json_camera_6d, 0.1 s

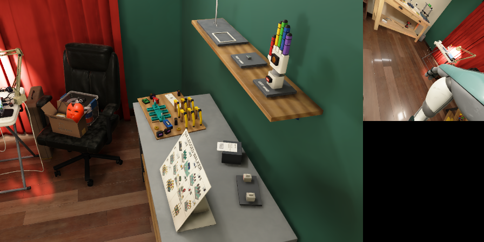R -635 556 1040, -1 81 58, -72 -41 57, 96, tips 15 -19 119, 21 113 120, 4 114 121. Base. Camera 1258, 0 -81 -58
{"arm": {"position": [-0.635, 0.556, 1.040], "rotation": [-0.699, 0.413, -0.584, -0.715, -0.410, 0.566], "gripper": 0.096, "thumb": [0.015, -0.019, 0.119], "index": [0.021, 0.113, 0.120], "middle": [0.004, 0.114, 0.121]}, "base": [0.000, 0.000, 0.000]}

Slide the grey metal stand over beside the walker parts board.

{"arm": {"position": [-0.635, 0.556, 1.040], "rotation": [-0.698, 0.413, -0.585, -0.716, -0.410, 0.566], "gripper": 0.096, "thumb": [0.016, -0.019, 0.119], "index": [0.021, 0.113, 0.120], "middle": [0.004, 0.113, 0.121]}, "base": [0.000, 0.000, -0.124]}
